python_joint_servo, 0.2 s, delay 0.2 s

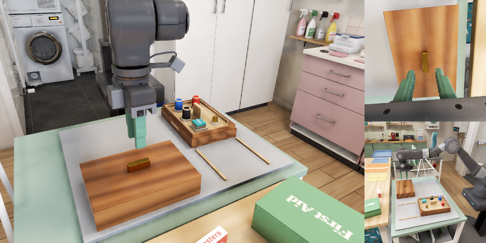R joints 9 61 33 0 86 79, 752 -173 148, 0 0 -100, 100 4 0, 34. Torso joints 455. Base. Camera 1202 -292 435, -79 39 -48, 43 90 2
arm.servo_j([0.153, 1.063, 0.576, -0.002, 1.496, 1.374])
arm.gripper.move(0.034)
torso.move(0.455)
base.move(0.000, 0.000, 0.000)

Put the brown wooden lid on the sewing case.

arm.servo_j([0.153, 1.085, 0.604, -0.002, 1.447, 1.373])
